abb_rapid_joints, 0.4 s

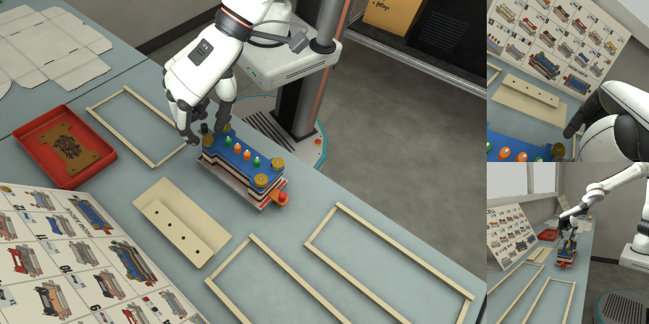R joints -51 6 110 -53 51 59, 483 391 116, 0 0 -100, 100 6 0, 17, tips 21 39 177, 21 95 178, 9 61 102, -14 58 93, -31 56 83. Torso joints 428. Base. Camera 632 753 561, -32 -48 -82, -85 53 2
MoveAbsJ [-51.1,6.2,110.3,-53.5,51.0,59.1], vmax, fine, tool0;
g_MoveTo 17.5;
Set_thumb [21.2,39.2,177.0];
Set_index [21.4,95.1,178.1];
Set_middle [9.1,60.8,102.2];
Set_ring [-14.0,57.8,92.7];
Set_little [-31.0,56.3,83.1];
Set_torso [427.8];
Set_base [0.0,0.0,0.0];

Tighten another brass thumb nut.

MoveAbsJ [-51.1,5.2,108.5,-52.4,53.7,55.6], vmax, fine, tool0;
Set_thumb [21.5,39.3,177.1];
Set_index [21.8,94.4,177.3];
Set_middle [9.1,61.8,105.2];
Set_ring [-13.9,56.6,94.0];
Set_little [-29.5,55.9,84.5];
